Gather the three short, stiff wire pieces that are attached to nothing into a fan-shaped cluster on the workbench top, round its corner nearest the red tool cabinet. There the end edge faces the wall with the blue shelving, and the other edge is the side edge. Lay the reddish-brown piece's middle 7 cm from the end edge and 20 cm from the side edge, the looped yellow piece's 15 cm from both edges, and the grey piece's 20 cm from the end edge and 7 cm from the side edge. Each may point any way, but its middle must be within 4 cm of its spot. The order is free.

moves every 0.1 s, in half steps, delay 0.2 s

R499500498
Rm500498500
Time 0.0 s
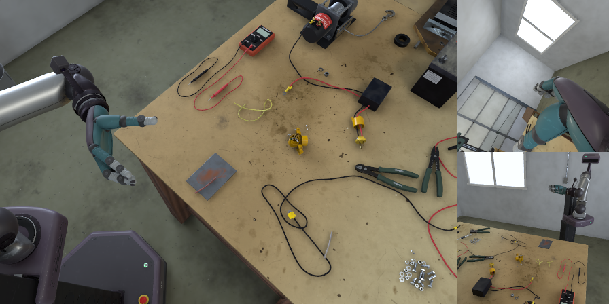C564 R457640322595494470471503405096t515488623i521606624m504606625r487607622l472604602e353623307

Ri498500500m500481499r500489501l500498501
Ri496500500m500456485r500458494l502476507
Ri495500500m502445462r502436467l506446496
Rm502458456r503448447l507438468
Ri498500500m502481468r502476456l504462454
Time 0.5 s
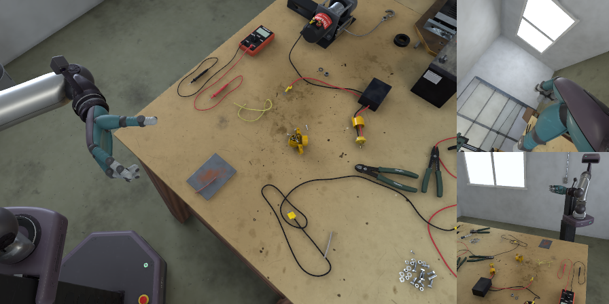C564 R457640322595494470470503405081t515488623i517606624m504562610r488564614l474578609e353623307

Rm501495487l502488462
Rm500499494l500500484
Rt500501500i500499500m500500495r500501495l501500494
R507506497499498503500t500511501i500489501
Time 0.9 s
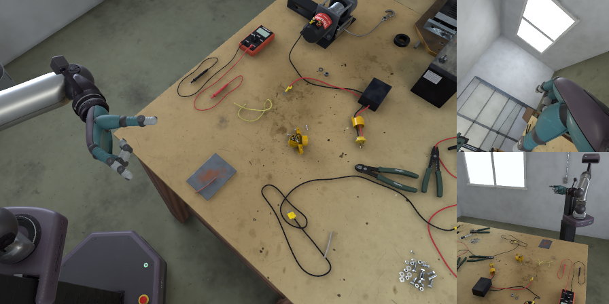C564 R457640322595494470470503405071t515488623i516605624m506543578r490540570l479539562e353623307

R519518494497496503500t500514501i500488501
R537536490495490509500t500514499i499485495r500500499
R555552485492486512500t500511493i500486488
R572568480488480518500t500513485i500486483
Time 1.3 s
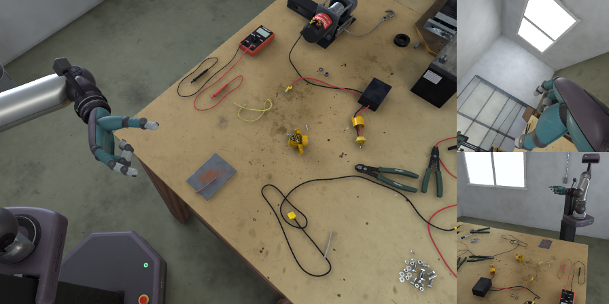C564 R459642321596495472472501404051t515501624i515591624m506543574r490540566l479539559e354623308

R584582477485476522500t500511485i501489488
R594592475483472527500t501511489i501490494
R598596475482470529500t501512495i501490499
R599598472480468530500t501509498i500499499
